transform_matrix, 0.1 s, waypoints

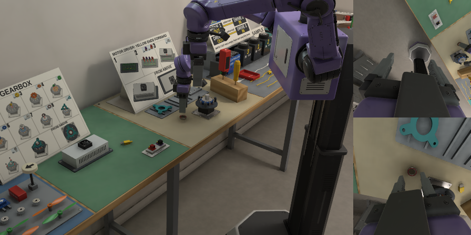R 491 -146 54, 0 0 -100, -19 -98 0, 44. L 480 251 374, 0 0 -100, 0 -100 0, 94. Base. Camera 607 1484 895, -5 -88 -48, -100 4 2
right matrix: 0.981 -0.195 0.000 0.491 -0.195 -0.981 0.001 -0.146 0.000 -0.001 -1.000 0.054; gripper: 0.044
left matrix: 1.000 0.000 0.000 0.480 0.000 -1.000 0.000 0.251 0.000 0.000 -1.000 0.374; gripper: 0.094
base: 0.000 0.000 0.000

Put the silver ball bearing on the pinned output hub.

right matrix: 0.981 -0.195 0.000 0.491 -0.195 -0.981 0.001 -0.146 0.000 -0.001 -1.000 0.034
left matrix: 1.000 0.000 0.000 0.480 0.000 -1.000 0.000 0.250 0.000 0.000 -1.000 0.374
base: 0.000 0.000 -0.001
